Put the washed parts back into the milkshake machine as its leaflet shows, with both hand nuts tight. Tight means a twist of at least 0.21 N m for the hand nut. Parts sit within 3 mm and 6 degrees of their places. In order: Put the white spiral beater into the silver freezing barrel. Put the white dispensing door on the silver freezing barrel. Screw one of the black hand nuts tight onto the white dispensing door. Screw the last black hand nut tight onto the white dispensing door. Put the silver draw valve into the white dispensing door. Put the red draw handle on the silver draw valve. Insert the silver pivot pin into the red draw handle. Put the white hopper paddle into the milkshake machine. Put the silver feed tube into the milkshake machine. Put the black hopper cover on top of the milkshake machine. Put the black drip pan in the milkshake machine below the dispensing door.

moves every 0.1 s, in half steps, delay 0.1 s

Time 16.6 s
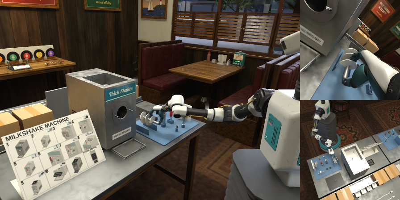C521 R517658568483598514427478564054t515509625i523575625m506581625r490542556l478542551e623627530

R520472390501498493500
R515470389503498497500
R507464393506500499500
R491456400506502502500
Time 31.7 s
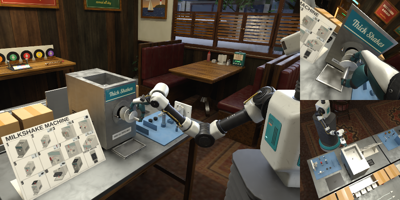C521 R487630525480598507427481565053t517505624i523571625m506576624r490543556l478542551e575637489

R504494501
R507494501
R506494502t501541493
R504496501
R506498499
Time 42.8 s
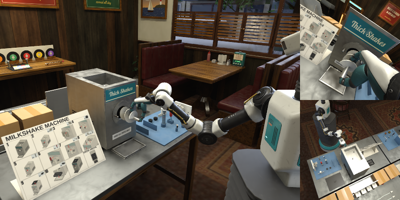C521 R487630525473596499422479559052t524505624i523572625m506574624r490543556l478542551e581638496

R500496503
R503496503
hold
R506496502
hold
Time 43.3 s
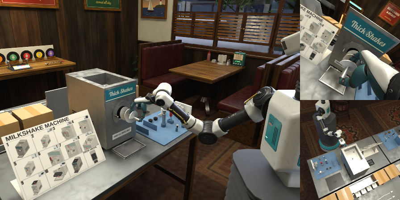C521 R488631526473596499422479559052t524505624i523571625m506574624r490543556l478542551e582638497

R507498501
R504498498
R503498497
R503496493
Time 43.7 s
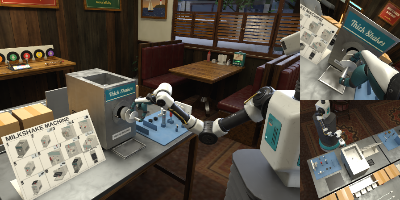C521 R488631526473596499422479559052t524505624i523572625m506574624r490543556l478542551e582638497

R502498494
Rt499539493m499486495
R498496499
R499494502
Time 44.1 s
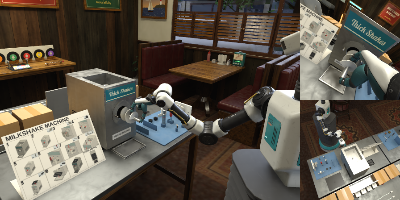C521 R488631526473596499422479559052t524505624i523572625m505574624r490543556l478542551e582639497

R499494502
hold
R499494502
R499492502
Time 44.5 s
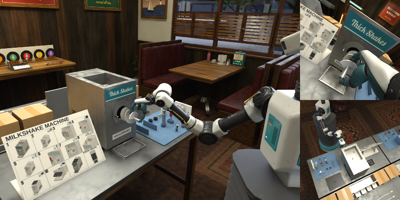C521 R488631526473596499422479559052t525505624i523571625m505574624r490543556l478542551e582638497

R502492501
R503496503
R500496503
hold
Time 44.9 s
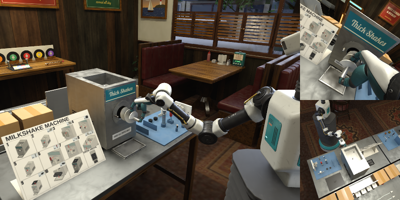C521 R488631526473596498422479559052t526505624i523571625m505574624r490543556l478542551e582638497

R497494503t496540493i499483495m501488496
R499496504502500501500
R499494504502498501500
R498494506
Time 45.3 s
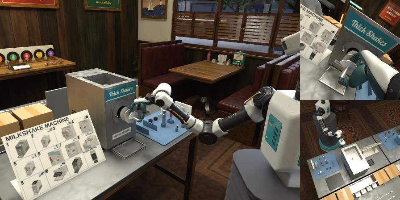C521 R487631526473596498422479559052t527505624i523571625m506573624r490543556l478542551e582638497

R496494505500498500500
R496494505t493541493i499484495
R497494507500500500500
R497496507500500500500
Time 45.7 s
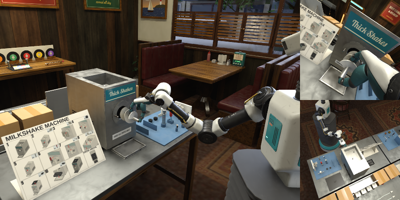C521 R487631526474596497421481558052t527504624i523570625m506572624r490543556l478542551e581637497

R495494506500500500500
R495496506500502500500t492542493i499486496
R498496506498502499500
R498496506
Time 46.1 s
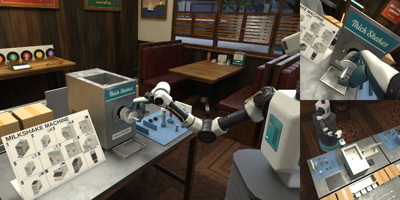C521 R486631526475597495421483559052t527504624i523570625m506571623r490543556l478542551e580636497

R498496506498502499500t491542492m500491497
hold
R499496504
hold
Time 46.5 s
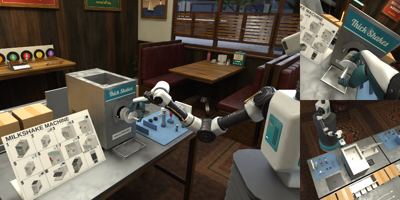C521 R486631526476597494422485560052t526503624i523569625m506571623r490543556l478542551e579635497

hold
hold
R500496503
hold
hold
hold
hold
hold
R500496503
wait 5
R500496500
R499496502
hold
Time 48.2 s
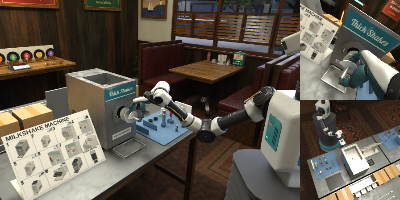C521 R486631526476597494422485561052t525504624i523570625m506572623r490543556l478542551e579636497

R502496501
R503494500
R504496501
hold
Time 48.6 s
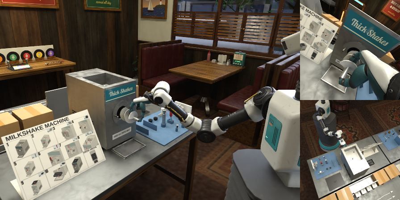C521 R487631526476597494422485561052t524504624i523570625m506573623r490543556l478542551e580636497

R501496496
R498494496
R499492494
R503490497i499484495m500488496
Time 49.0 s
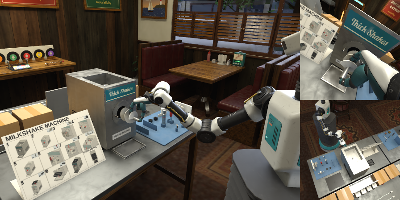C521 R487631526476597494422485561052t523505624i523571625m506574623r490543556l478542551e579636497

R503490497
R504490498
R505492497
R506492499
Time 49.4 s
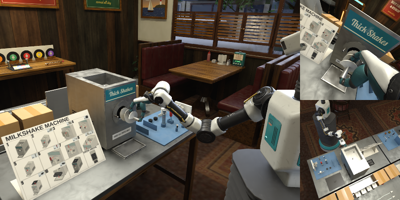C521 R487630525476597494422485561052t523505624i523571625m506574624r490543556l478542551e580636497

R502494501t497540493m500486496
hold
R498494499
R500496500
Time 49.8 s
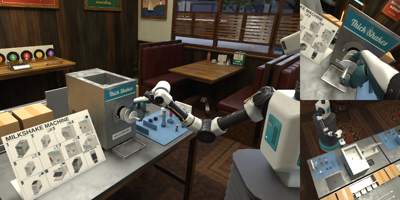C521 R487630526476597494422485561053t522505624i523571625m506575624r490543556l478542551e580636497

R503496500
R506498499t499540493
hold
R503498497
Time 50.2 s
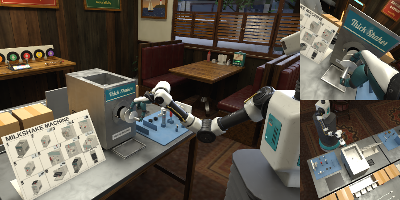C521 R487631526476597494422484560053t522505624i523571625m506575624r490543556l478542551e580636497

R502498494
R501498496
R501496498
R500494500t500539493i498483495
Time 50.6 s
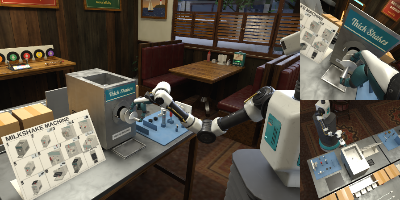C521 R487631525476597494422484560053t522505624i523572625m506575624r490543556l478542551e580637497

hold
hold
R500494500
hold
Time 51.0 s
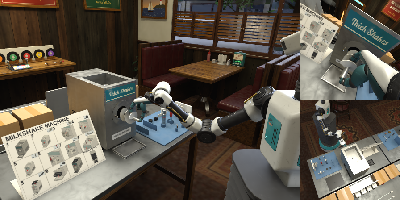C521 R487631526476597494422485560052t524505624i523572625m506574624r490543556l478542551e580636497

R502494501
R502494501
hold
R499494502
R500496500
R503496497
R503496497
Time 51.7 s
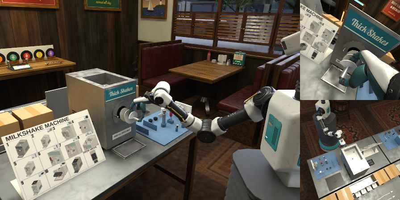C521 R487631526476597494422484560052t524505624i523572625m506574624r490543556l478542551e580636497

R501496496
R501494493
R501492493
R500490497
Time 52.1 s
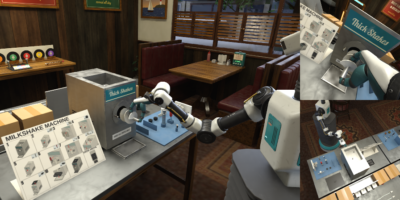C521 R487631525476597494422484560052t524506624i523572625m506574624r490543556l478542551e580636497

hold
R500494500
R499494502
hold
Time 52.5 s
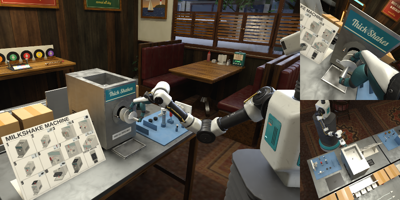C521 R486631525476597494422485560052t525505624i523571625m506574624r490543556l478542551e579636497

hold
R500498503
hold
R500496503
R497496503
hold
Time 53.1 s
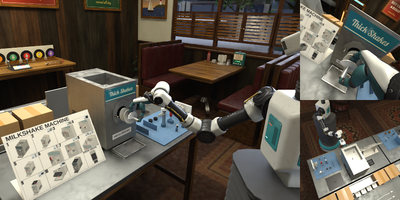C521 R486631525476597494422485560052t525505624i523571625m506574624r490543556l478542551e579636497

R497496503
R498496506
R498496506
R498496506502498501500t494541493i499484496m500488495
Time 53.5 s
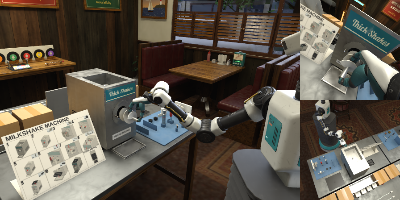C521 R485631525476597493422485560052t527504624i523570624m506572624r490543556l478542551e579635497

R498496506
R497496507
R497496507500500500500
R495496506
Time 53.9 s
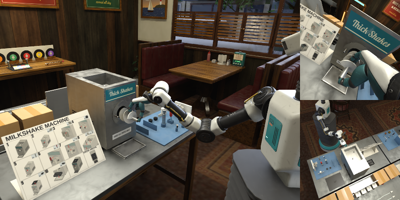C521 R485631525476597493421485559052t528504624i523570624m506571623r490543556l478542551e578635497

R497496507498500499500t492543492i499486496m500490496
R498496506498500499500
R498496506498500499500
R498498506498500499500
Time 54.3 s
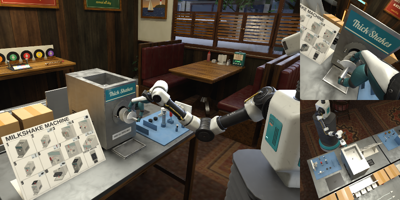C521 R485631525478597490421488560052t527504624i523569624m506571623r490543556l478542551e577634497

Rt491543492
R501498506
R502498504
hold
